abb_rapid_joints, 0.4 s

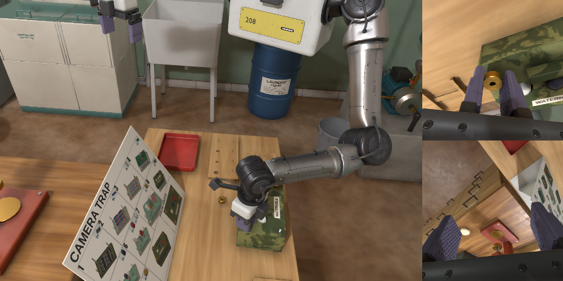R joints 68 59 -48 124 94 -115 62, 410 -300 472, 0 0 -100, 0 100 0, 94. L joints 30 26 -45 88 39 -94 124, 501 186 99, 0 0 -100, -100 8 0, 24. Torso joints 505. Base. Camera 1013 372 803, -67 -40 -63, -55 84 4
T_ROB_R: MoveAbsJ [68.5,59.3,-48.2,124.5,94.0,-115.1,62.0], vmax, fine, tool0;
T_ROB_R: g_MoveTo 94.0;
T_ROB_L: MoveAbsJ [30.4,25.7,-45.4,88.3,38.8,-93.6,124.2], vmax, fine, tool0;
T_ROB_L: g_MoveTo 23.9;
Set_torso [505.3];
Set_base [0.0,0.0,0.0];

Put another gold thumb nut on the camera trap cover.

T_ROB_L: MoveAbsJ [31.6,26.7,-48.2,87.4,40.3,-91.6,113.4], vmax, fine, tool0;
T_ROB_L: g_MoveTo 16.0;
Set_base [-0.2,-0.1,0.0];
